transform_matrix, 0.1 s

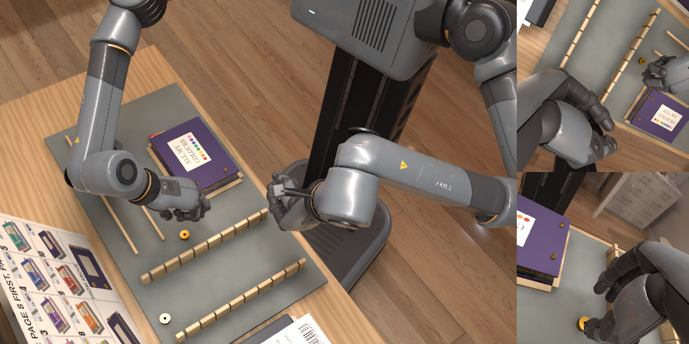R 513 -74 85, 0 1 -100, -79 61 1, 31, tips 17 23 124, 26 71 125, 6 71 125, -13 40 66. L 432 85 257, -50 -79 -36, -34 -20 92, 5, tips 17 -36 124, 24 -58 124, 6 -58 124, -14 -58 121. Camera 903 357 1091, -47 -31 -83, -63 77 6
right matrix: -0.611 -0.792 -0.003 0.513 -0.792 0.611 0.009 -0.074 -0.005 0.008 -1.000 0.085; gripper: 0.031; thumb: 0.017 0.023 0.124; index: 0.026 0.071 0.125; middle: 0.006 0.071 0.125; ring: -0.013 0.040 0.066
left matrix: 0.800 -0.338 -0.496 0.432 -0.576 -0.204 -0.791 0.085 0.166 0.919 -0.358 0.257; gripper: 0.005; thumb: 0.017 -0.036 0.124; index: 0.024 -0.058 0.124; middle: 0.006 -0.058 0.124; ring: -0.014 -0.058 0.121

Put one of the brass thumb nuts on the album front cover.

right matrix: -0.488 -0.873 0.000 0.515 -0.873 0.488 0.006 -0.070 -0.006 0.003 -1.000 0.081; middle: 0.006 0.070 0.125
left thumb: 0.017 -0.036 0.123; index: 0.024 -0.057 0.124; middle: 0.006 -0.058 0.125
